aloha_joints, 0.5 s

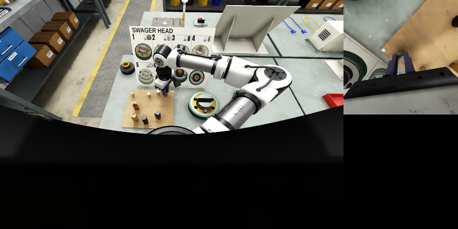R joints 56 94 -94 123 92 -84 8, 645 34 34, 0 0 -100, -85 53 0, 18. Torso joints 595. Base. Head 0 63. Camera 233 0 558, 45 0 -89, 0 -100 0
[0.984, 1.648, -1.642, 2.143, 1.598, -1.469, 0.144, 0.16, 0.595, 0.000, 0.000, 0.000, -0.001, 1.099]

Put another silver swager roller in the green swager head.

[1.048, 1.728, -1.505, 2.156, 1.739, -1.538, 0.100, 0.12, 0.591, 0.000, 0.000, 0.000, -0.001, 1.099]
